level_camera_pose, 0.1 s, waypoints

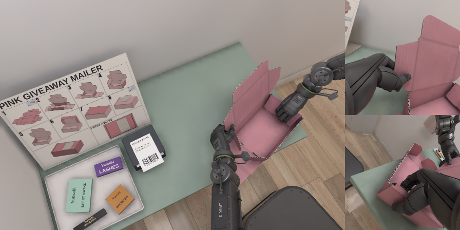R 429 923 413, 3 100 3, -72 4 -69, 30, tips 13 16 105, 18 58 105, 3 59 105, -10 56 102, -23 57 92. L 198 862 340, 60 50 62, 67 11 -73, 0, tips 24 -42 101, 18 -49 107, 3 -43 104, -10 -34 99, -23 -40 92. Base. Camera 1738, 0 91 41, 100 0 0
R607731353503600503428504431030t500500500i500500500m500500500r500500500l500500500 L549715335560550562567511427000t500500500i500500500m500500500r500500500l500500500 B500500500

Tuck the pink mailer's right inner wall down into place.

R607731353503600502428504430017t499504499m500501500r500499500 L550717335561550561567508426000t494473480i497529485m501506496l500499500
